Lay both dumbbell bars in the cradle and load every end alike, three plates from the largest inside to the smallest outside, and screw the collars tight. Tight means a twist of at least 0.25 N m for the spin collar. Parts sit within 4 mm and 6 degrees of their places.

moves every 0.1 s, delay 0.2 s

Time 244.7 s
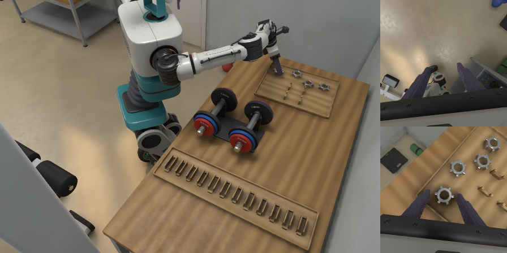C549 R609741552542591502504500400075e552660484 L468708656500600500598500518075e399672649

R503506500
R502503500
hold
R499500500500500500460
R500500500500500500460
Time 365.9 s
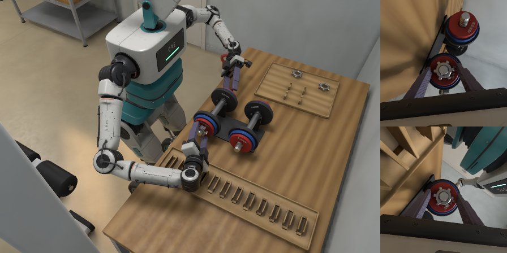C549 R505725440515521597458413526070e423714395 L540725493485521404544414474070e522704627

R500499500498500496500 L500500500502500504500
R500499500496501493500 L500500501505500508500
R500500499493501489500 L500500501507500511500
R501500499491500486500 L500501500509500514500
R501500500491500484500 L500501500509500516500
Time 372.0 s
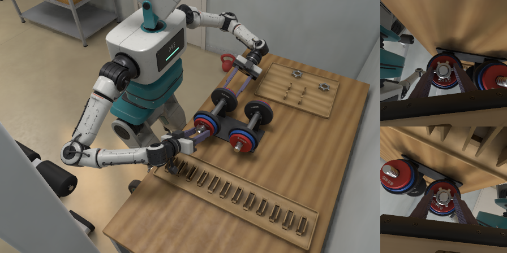C549 R506726440555542572417523550055e396709399 L539725494445541428583526451055e542703609

R500498500509501515500 L500500500491501485500
R500498500509501514500 L500500500491501485500
R500497500510501514500 L500500500491501485500
R500497500510501515500 L500500499491501484500
R500497500510501515500 L500500499491501484500
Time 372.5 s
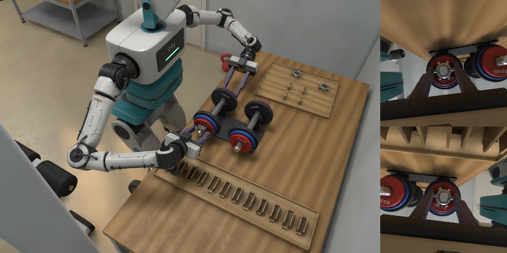C549 R506726440543543580415489551055e405708395 L539725493457542420586492449055e538701616

R500498501510501514500 L500500499491501485500
R500498501510501514500 L500500499491501485500
R500498501510501515500 L500499499491501485500
R500497500510501515500 L500499500491501485500
R500498500510501515500 L500499500491501485500
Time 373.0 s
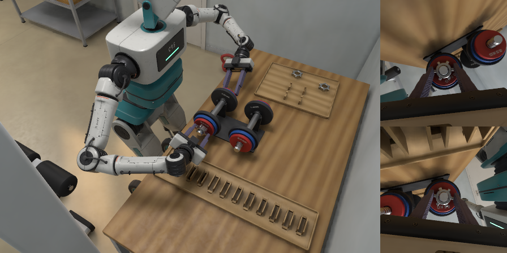C549 R506725440530539587423456546055e413710394 L539725493469538413578458454055e533699622

R501498500509501515500 L500499500491501484500
R501497500509501515500 L500499500491501484500
R500497501510501515500 L500499500491501485500e492502505
R500497500510501515500 L500499500491501485500
R500497500509501514500 L500499500492501485500
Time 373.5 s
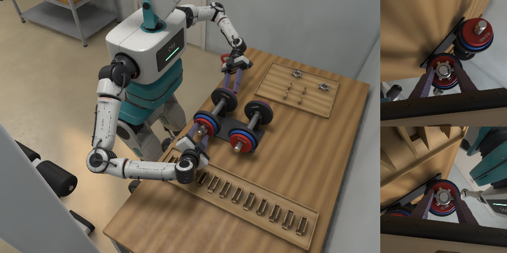C549 R505725440520530593441427536055e420712394 L539725493479530407561429464055e528699626

R501498500507501511500 L500499500493501488500
R501498500505501507500 L500499500496501492500
L500499500498500496500
hold
hold
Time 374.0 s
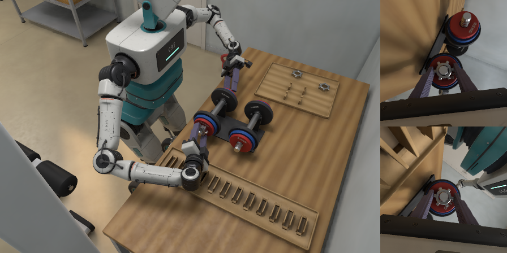C549 R505725441514521597458413526055e423713395 L539725493485521404545414474055e523703627

R500500500500500500500 L500500500
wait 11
R500500500500500500515 L500500500500500500515
hold
hold
hold
hold
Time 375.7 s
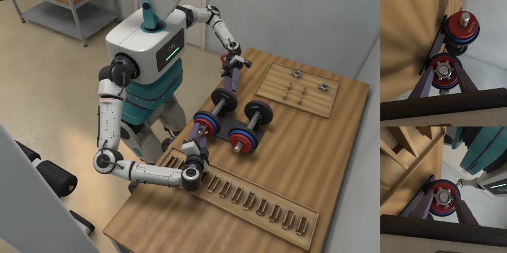C549 R505725441514522597458413526066e423713395 L540725493485521403544414474070e523704627

R500500500499500498500 L500500500501500502500
R500499500497501495500 L499500500503500505500
R501498500495501491500 L499500500506501509500
R501499500493501487500 L499500500508501513500
R500501499491500485500 L500501501509500515500
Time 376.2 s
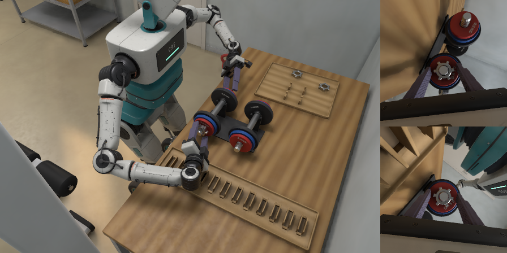C549 R506724441516524596454416529070e422712394 L539725493483523404549418471070e525701626

R500501499490500484500 L500501501510499515500
R501500500491500484500 L500501501510500515500
R500500500491500485500 L500500500509500516500
R500501499491500485500 L500500500509500516500
R501501499491500485500 L499500500509500515500
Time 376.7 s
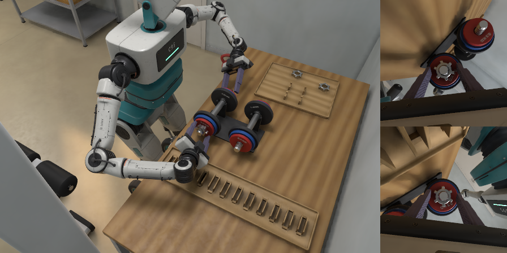C549 R506724440525534591432439541070e415710394 L539725493475534410569441458070e532698623

R501500500491500485500 L499500500509500515500
R501500500491500484500 L499500501509500515500
R501500499491500484500 L499500501509500515500
R501500499491500485500 L499500500509500516500
R501500500491500485500 L499500500510500516500
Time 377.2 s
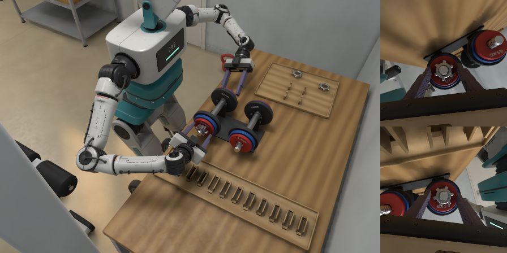C549 R506725440537541584419470550070e407708395 L539725493464541416582472451070e536699618

R501500500491500485500 L499500500510500515500
R500500499491500485500 L499500500509500515500
R500500499492500485500 L499501501509500515500
R500500500491500485500 L500500501509500515500
R500500500491500485500 L500500500509500515500
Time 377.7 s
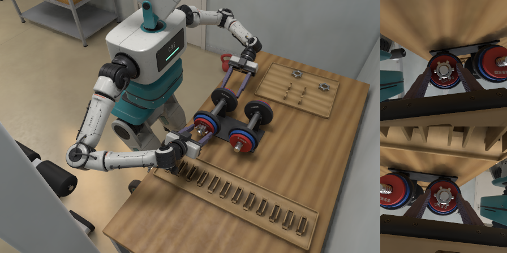C549 R506725440549543576415505552070e399707397 L539725493451542424586507449070e541702611

R500499499491499485500 L499500500509500515500
R501500499491499485500 L499500500509499515500
R501500500491500485500 L500499500509499515500
R500499500491500484500 L500500501509500515500
R500499500491500484500 L499500500509501515500
